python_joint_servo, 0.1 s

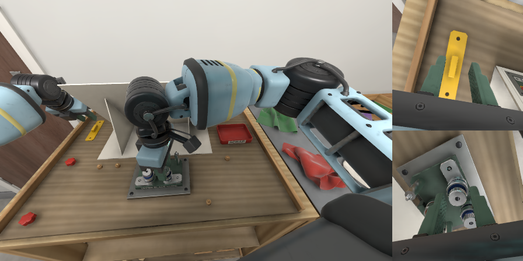R joints 128 18 -91 105 -81 89 -156, 435 -19 956, 0 0 -100, -89 45 0, 34. L joints 117 18 -81 37 79 -64 7, 796 238 942, 49 -10 -87, -21 -98 0, 34. Torso joints 380. Base. Camera 203 -28 1289, 71 -25 -66, -33 -94 0
right.servo_j([2.236, 0.312, -1.585, 1.838, -1.419, 1.562, -2.720])
right.gripper.move(0.034)
left.servo_j([2.051, 0.318, -1.419, 0.646, 1.379, -1.119, 0.125])
left.gripper.move(0.034)
torso.move(0.380)
base.move(0.000, 0.000, 0.000)

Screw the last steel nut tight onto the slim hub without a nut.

right.servo_j([2.237, 0.312, -1.586, 1.838, -1.419, 1.561, -2.711])
right.gripper.move(0.000)
